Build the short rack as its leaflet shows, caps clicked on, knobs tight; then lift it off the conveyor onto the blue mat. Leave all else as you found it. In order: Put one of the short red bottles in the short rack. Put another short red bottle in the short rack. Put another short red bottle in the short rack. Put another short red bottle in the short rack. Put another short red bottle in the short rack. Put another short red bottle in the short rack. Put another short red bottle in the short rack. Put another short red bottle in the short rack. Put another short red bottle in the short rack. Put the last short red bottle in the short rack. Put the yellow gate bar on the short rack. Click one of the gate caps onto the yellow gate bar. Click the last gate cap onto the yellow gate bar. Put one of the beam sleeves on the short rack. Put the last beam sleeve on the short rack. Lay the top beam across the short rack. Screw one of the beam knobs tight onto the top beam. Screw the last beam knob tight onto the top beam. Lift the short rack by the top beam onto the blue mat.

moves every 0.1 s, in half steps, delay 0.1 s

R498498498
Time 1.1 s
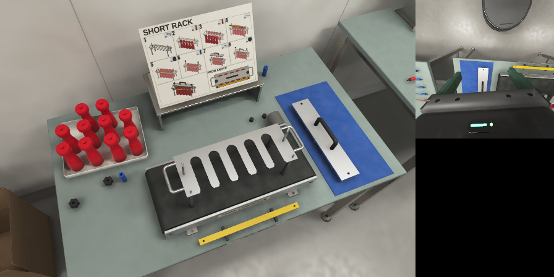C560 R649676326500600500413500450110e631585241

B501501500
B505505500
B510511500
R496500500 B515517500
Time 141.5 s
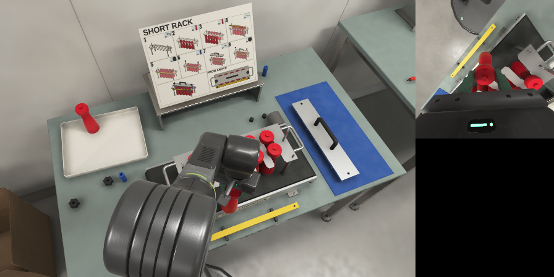C560 R520709323500600499407500537048e488584266

R500526498
R500518498
R498510498
hold
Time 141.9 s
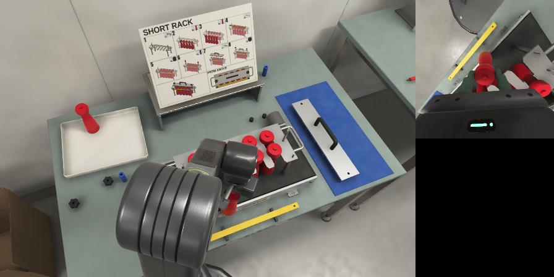C560 R520716323500600500407500537048e490586272

hold
R500498500
R500498502
R495502510
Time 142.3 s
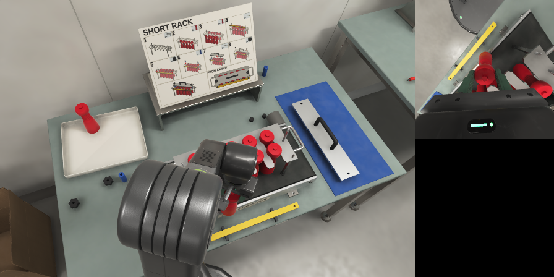C560 R520716323500600500407500537048e490586272

R490506519
R489504527
R488500533
R486500535
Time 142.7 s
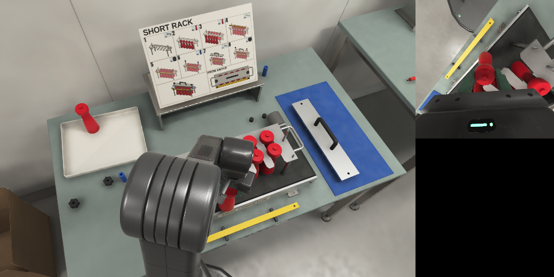C560 R518717328500600499407500537048e490587276

R484500537
R484498537502500500500
R484498537
R486498537
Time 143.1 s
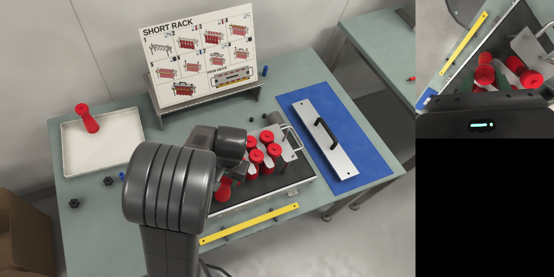C560 R515717336500600500407500537048e489589280

R484500537
R487500529
R492500521
R495504512
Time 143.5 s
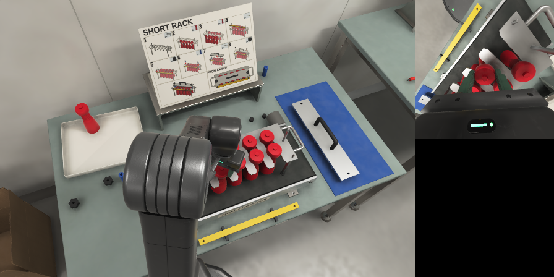C560 R512717343500600500407500537048e488590285

R498508504
hold
hold
hold
hold
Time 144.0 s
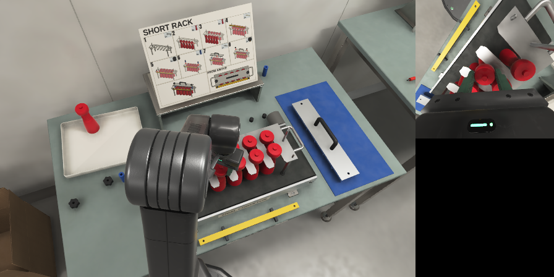C560 R512719344500600500407500537048e488591287

hold
R496498500
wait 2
R500500498
hold
R498500498500500500516
R498498498
hold
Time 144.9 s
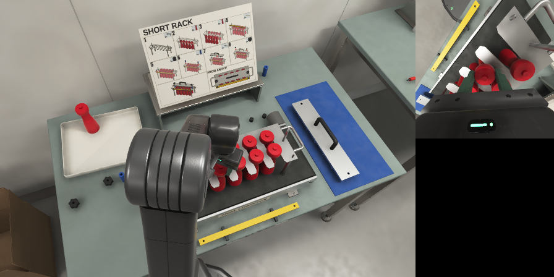C560 R511719345500600500407500537048e488591287

hold
hold
hold
hold
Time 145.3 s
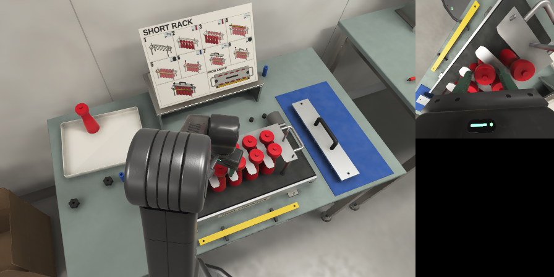C560 R511719345500600500407500537064e488591287

hold
R500486498
R500472498
R502454498
R502438500
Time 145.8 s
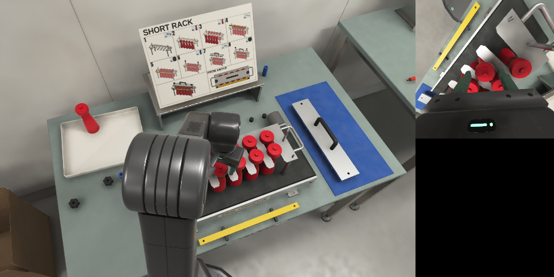C560 R511715345500600500407500537064e487590285

R498414500
R490400503
R466408514
R441430528500498500500
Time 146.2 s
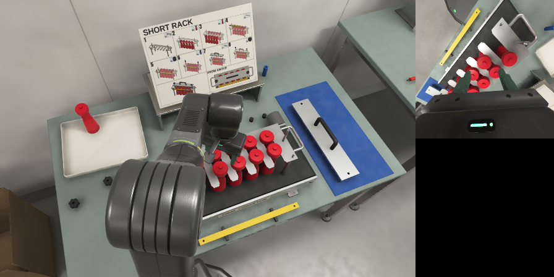C560 R510695346500600501407500537064e486586273

R423462540500490500500
R414488547502480500500
R410508549502480500500
R411516547502482500500
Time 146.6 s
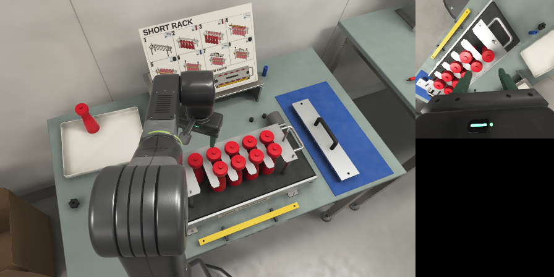C560 R493689355501600501404500528064e481586272

R412520547504484500500
R412520549504484502500
R410520549504484502500
R408520550502486500500
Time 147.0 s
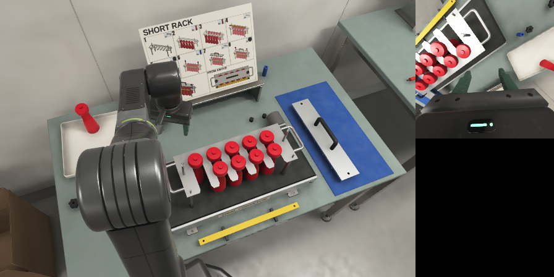C560 R474693365500600503401500516064e475589281

R408516550502486500500
R408514548504484500500
R411514547504484502500
R409514547504484502500
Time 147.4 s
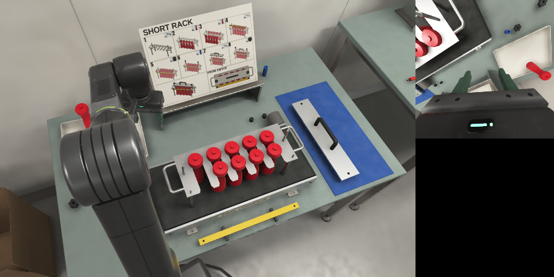C560 R453697376500600505400500504064e466594291

R411512547504486500500
R413510545502486500500
R412512547502484500500
R412516549504484502500
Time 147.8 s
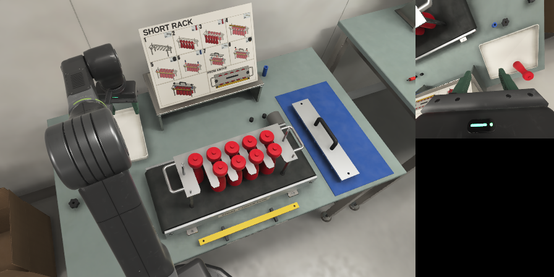C560 R433700387499600506400500493064e456602300

R412516547504484502500
R413512545504486500500
R413514543502486500500
R415518543502484500500
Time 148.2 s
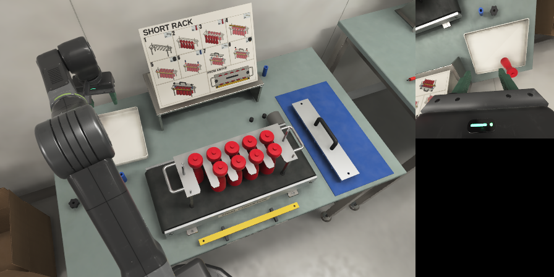C560 R414703397499600508402500481064e445612309

R415522545504480500500
R417526545506478503500
R421540542504484502500
R432552537502490500500
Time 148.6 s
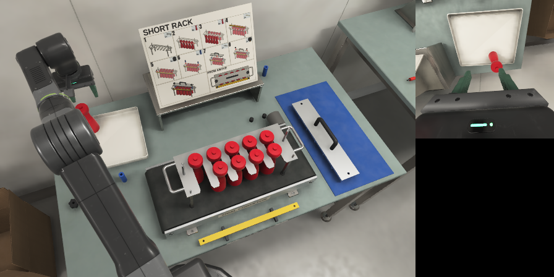C560 R395709407497600509406500467064e434628317

R445564526
R462570518
R479566512
R487556509
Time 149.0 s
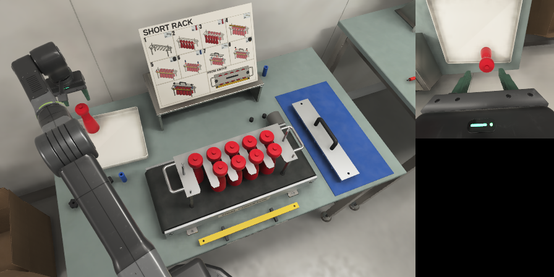C560 R384723413497600509407501464064e425646324

R493542505
R500534502
R502530502
R502530502
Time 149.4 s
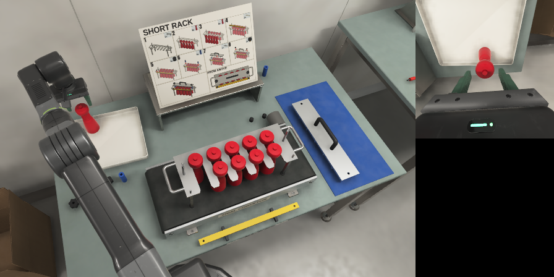C560 R382733414497599510407501464064e423653326

R502526500
R502518498
R500508498
hold
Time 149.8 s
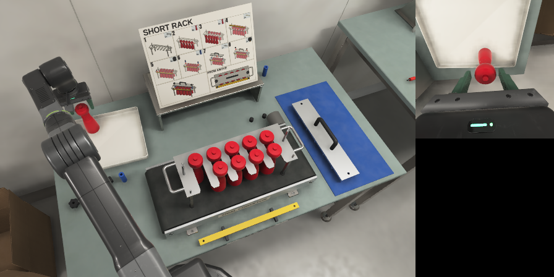C560 R382738415497599510407500465064e422657327

hold
R502498498
hold
hold
R502498498
R504498498
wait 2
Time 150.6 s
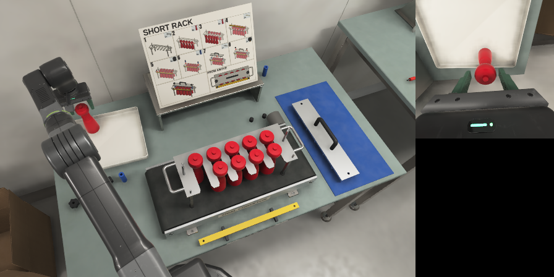C560 R382738415497599510407500465064e423657327

hold
R500498498500500500460
R500498498500500500460
R502498498500500500460
R502498498
R502498498500500502460
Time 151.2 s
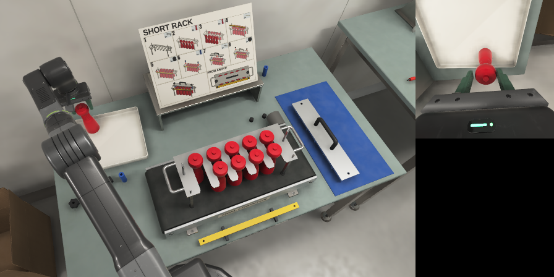C560 R383738415497599510407501465048e423657327

R500498498500500502490
R502498498500500500490
R502498498500500500490
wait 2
R500498498
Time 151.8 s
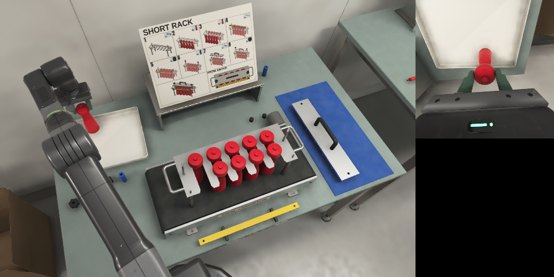C560 R383738415496599509406500465048e423656328

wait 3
R502486498
R502470498
R503450494
R505436487
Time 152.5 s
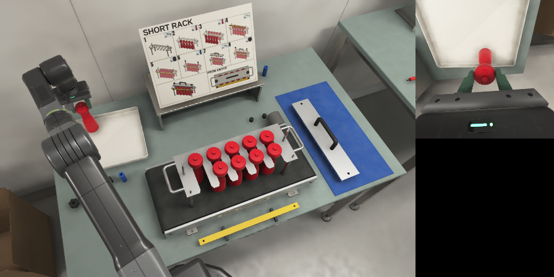C560 R383735415496599509406500465048e423655327

R511420473
R514410461
R517404456
R517404456
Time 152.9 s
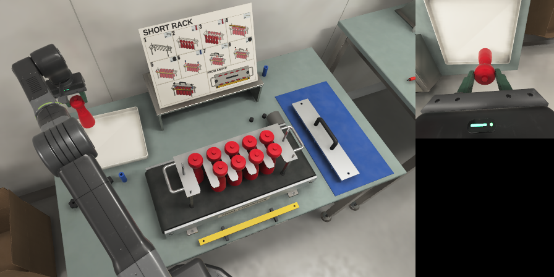C560 R385719410496599510407500465048e426641322

R515404457
R515402457
R521402456
R529404453
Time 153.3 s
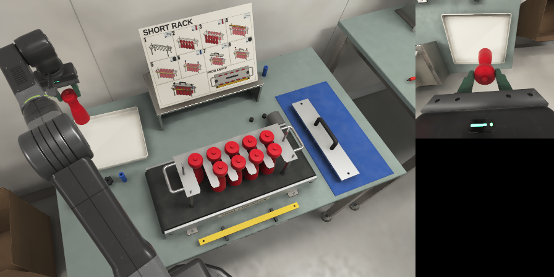C560 R388698400496599510407500465048e431624313

R534408447
R538414442
R547424439
R557434440500502498500
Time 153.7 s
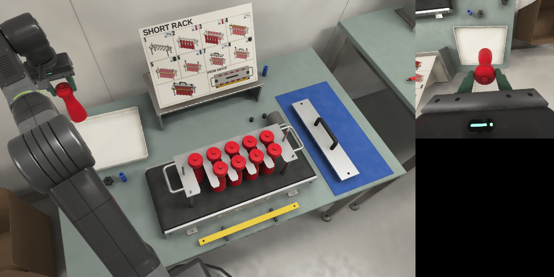C560 R395678389496599510406500465048e439609301

R567442439500508498500
R575450436500516500500
R581460436500520500500
R581470436498522500500
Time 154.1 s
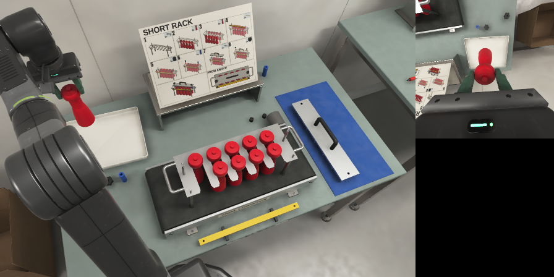C560 R409666376497599511404500470048e451596287

R583484439498520500500
R587494443500518500500
R589500443500518498500
R591500443498518498500
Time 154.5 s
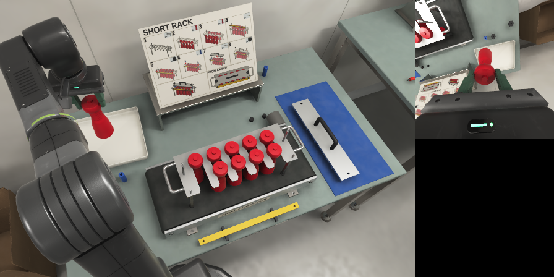C560 R427662363498599511401499485048e464588273

R593498444498518500500
R594496446500518500500
R593494444500518498500
R591494441500516498500
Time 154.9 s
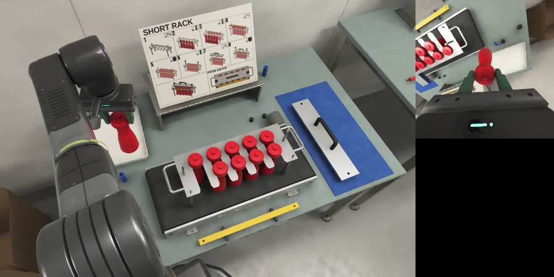C560 R448662351499599511400499499048e474583259

R591494443500516498500
R590496445498518500500
R588500445498518500500
R586502447500516498500
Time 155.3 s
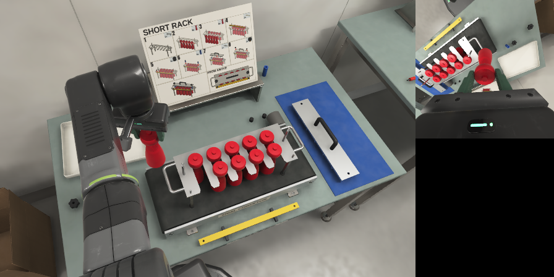C560 R468661339501599511401499512048e482582244

R586500447500516498500
R586500447498518498500
R588506447498520498500
R584516449500522498500
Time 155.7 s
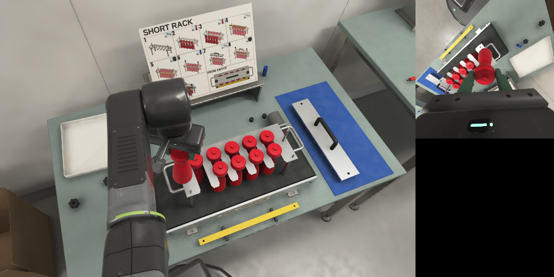C560 R487661328502599510403500525048e484583232

R573542456500516498500
R558566466500510498500
R538586482
R519596496
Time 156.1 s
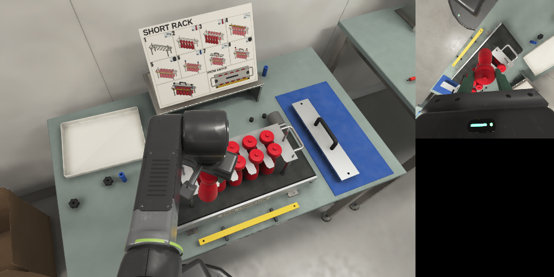C560 R503670318504599510407500537048e482583227

R506602505498500500500
R501602506
R501598506
R502588504
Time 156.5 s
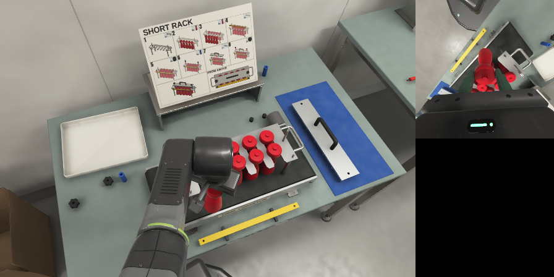C560 R506692318504600509407500537048e482582240

R498574504
R496560502
R496546500
R498534500
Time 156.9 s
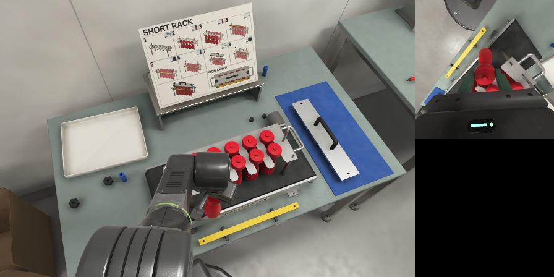C560 R506710319504600509407500537048e483583255

R500524500
R500518500
hold
hold
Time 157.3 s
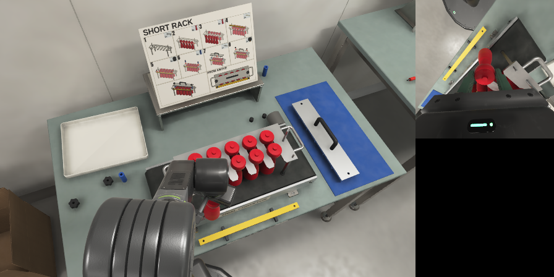C560 R506716319504599509407500537048e484583262

hold
hold
R498500500
R496500500
hold
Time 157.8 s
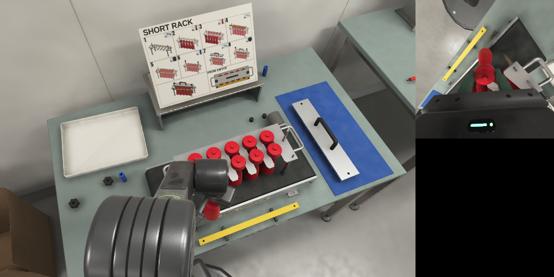C560 R506716319504599509407500537048e484583262

R498500500
hold
hold
R491502505
R485506512
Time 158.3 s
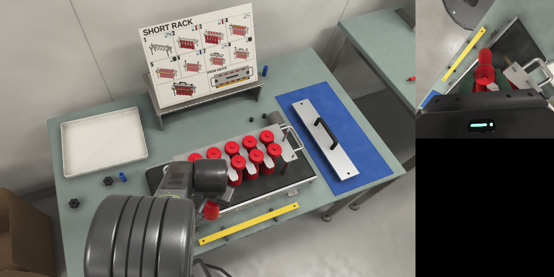C560 R505716319504599509407500537048e484584262

R482506520
R483504528
R484500533502500500500
R486498535
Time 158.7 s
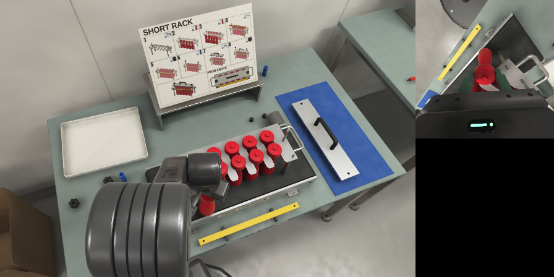C560 R502717324504599509407501537048e483584266

R484498537
R484498537
R482498534
R482500532
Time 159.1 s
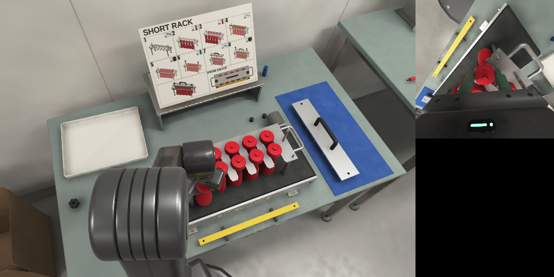C560 R499717332505599510407501537048e482586272

R485502527
R490502521
R493504511
R496506504
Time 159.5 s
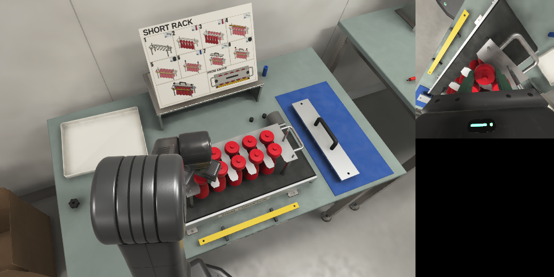C560 R497718338505599510407501537048e481587276

R496504500
hold
hold
R496500496500500502515
R496500496500500502510
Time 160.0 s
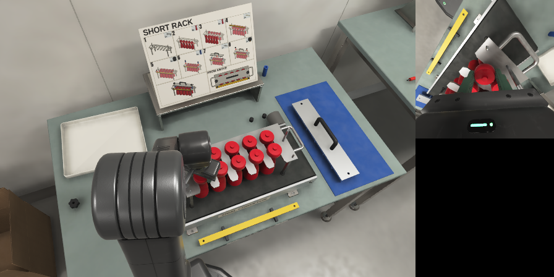C560 R496718339505599510407501537048e480587278

hold
hold
hold
R498498498
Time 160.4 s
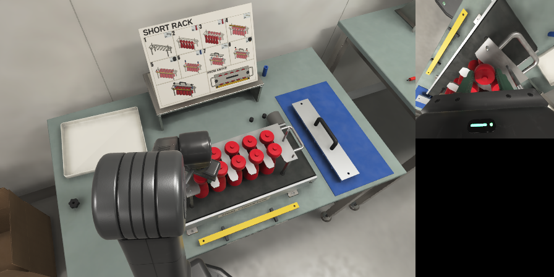C560 R496719338504599510407500537058e480587278

hold
hold
hold
R500488500
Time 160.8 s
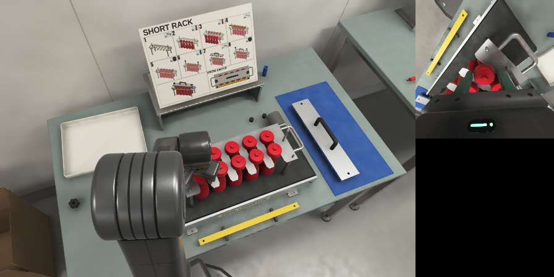C560 R496718338504599510407500537058e481587277

R500472500
R500454496
R505442494500502500500
R519442490500508500500
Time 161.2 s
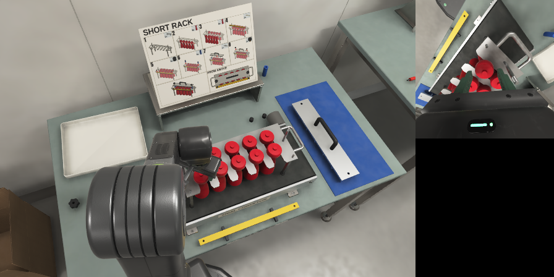C560 R496711338504599510407500537058e481586272

R536450486498514500500
R549468479496522502500
R553486476498530504500
R557496472498534502500
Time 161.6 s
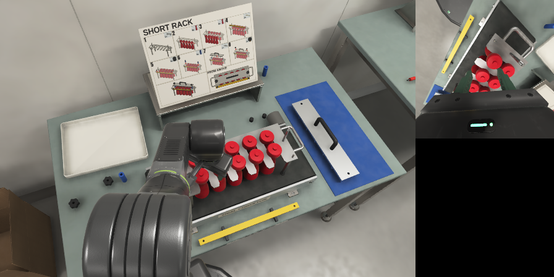C560 R505702335504600508413499549058e483584263

R560498466496534502500
R562498464496534502500
R564498467498534502500
R564500467498534504500
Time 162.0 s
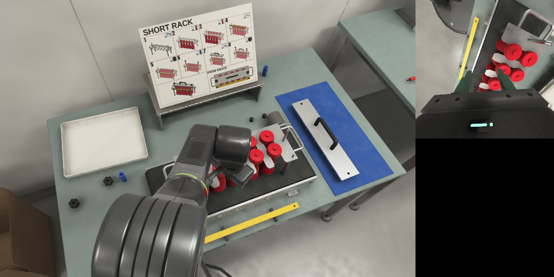C560 R518702328503600505429499570058e486583262

R562502466496534504500
R558506468496534502500
R553512474496532502500
R549520479496532502500
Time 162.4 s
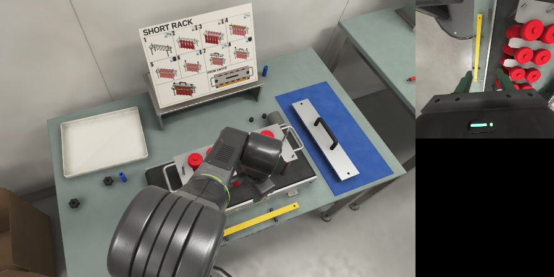C560 R532703321501600502449499586058e490584263

R546530481498530502500
R544556483498518500500
R542580486
R529592495
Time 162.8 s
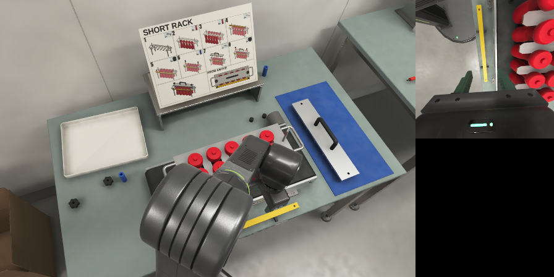C560 R542713318500600500465500594058e497586270

R512592501
R506584501
R506572499
R508556499
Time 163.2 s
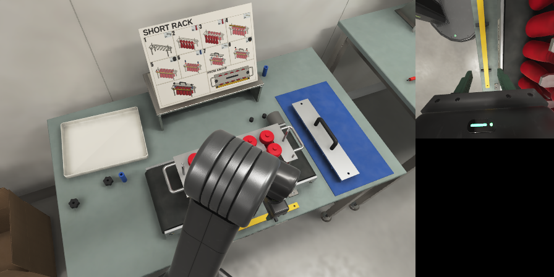C560 R546732318500600499465501594058e508594286

R506544501
R504530500
R502518500
R500508500
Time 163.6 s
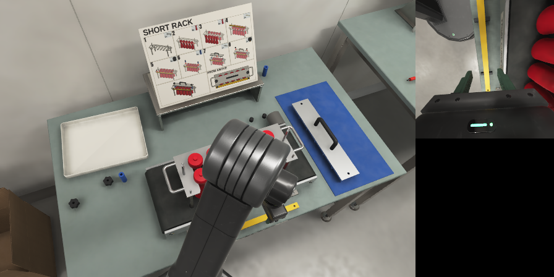C560 R548741318500600500464501593058e513599294

hold
hold
hold
R498510498500500500480
R498524498
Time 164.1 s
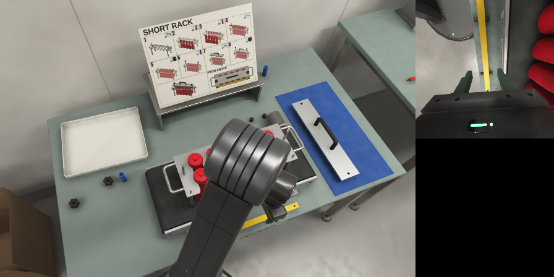C560 R548742318500600500464500593058e514600295

R498542498
R496554496
R496556496
R498552498
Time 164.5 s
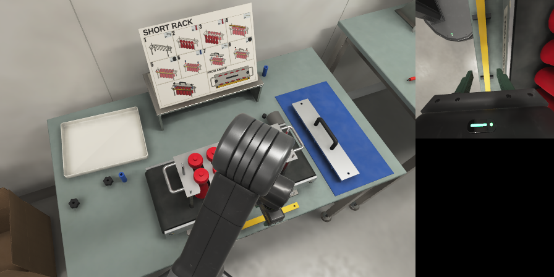C560 R547751318500600499464501593044e518606301

R500546500
R500538502
R500530502
R500524500
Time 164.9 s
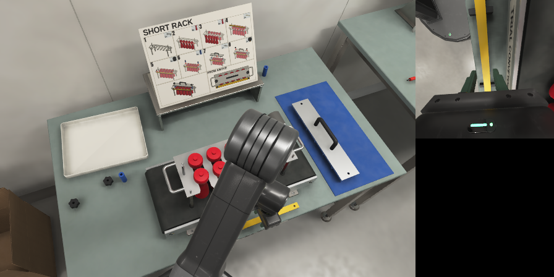C560 R547761318500600499464501593038e522614309

R500520500
R498520500
R498518500
R498516500
